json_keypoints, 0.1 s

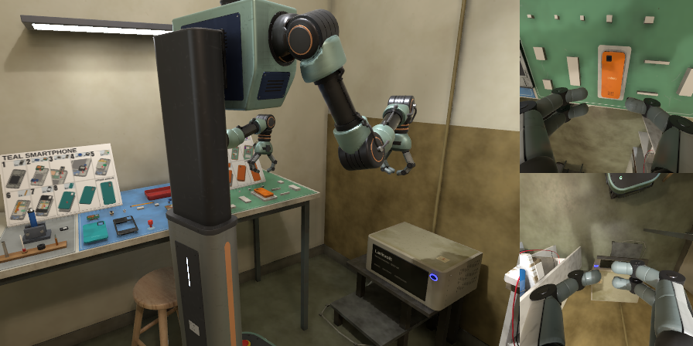R 489 -322 194, 0 0 -100, 20 98 0, 13, tips 0 -15 130, 12 14 130, -12 15 131. L 450 254 116, -13 -1 -99, 94 -32 -12, 47, tips 0 33 129, 12 -31 130, -12 -31 130. Base. Camera -602 -660 511, 72 64 -27, 66 -75 -3
{"right": {"points": [489.5, -322.1, 314.1, 486.2, -338.1, 194.1, 492.7, -306.0, 194.1], "thumb": [0.0, -15.4, 129.9], "index": [11.5, 14.3, 130.4], "middle": [-11.5, 14.7, 130.5]}, "left": {"points": [466.0, 255.6, 234.6, 481.5, 243.6, 111.6, 418.9, 265.2, 119.7], "thumb": [0.0, 32.9, 129.1], "index": [11.5, -31.1, 130.2], "middle": [-11.5, -30.9, 130.0]}, "base": [0.0, 0.0, 0.000]}

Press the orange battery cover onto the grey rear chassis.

{"right": {"points": [489.5, -322.2, 314.9, 486.4, -338.3, 194.9, 493.0, -306.1, 195.0], "thumb": [0.0, -15.3, 129.9], "index": [11.5, 14.6, 130.5], "middle": [-11.5, 15.1, 130.5]}, "left": {"points": [466.1, 255.6, 235.4, 482.0, 243.5, 112.3, 418.8, 265.3, 120.5], "thumb": [0.0, 32.8, 129.0], "index": [11.5, -30.6, 129.6], "middle": [-11.5, -31.1, 130.1]}, "base": [0.1, 0.0, 0.000]}
